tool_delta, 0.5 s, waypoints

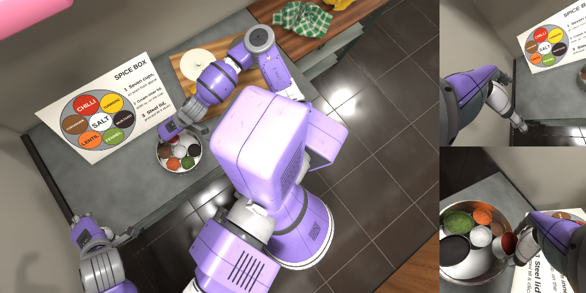R -143 959 293, -11 98 18, -84 1 -54, 33, tips 15 13 124, 15 78 125, 6 44 63, -10 43 56. L -278 735 -41, 0 100 0, 84 0 -54, 96, tips 15 12 123, 21 -106 124, 4 -106 125, -13 -107 122. Base. Camera 1060, 5 97 25, 100 -5 0

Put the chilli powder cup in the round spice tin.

R502500508500500500485t501510499i501490499m500500500r500500500 L500500500
